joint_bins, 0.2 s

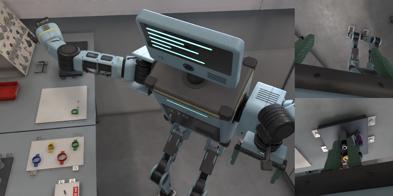R joints 129 60 81 59 75 97 109, 56 -805 83, -15 15 -98, -75 -66 1, 14. L joints 31 128 30 129 -43 85 -133, 319 292 244, 0 0 -100, 0 -100 0, 110. Torso joints 368. Base. Camera 909 260 951, -65 -38 -66, -53 85 3

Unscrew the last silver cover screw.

132 135 123 118 132 138 175 32 128 127 128 128 128 128 128 255 128 128 128 128
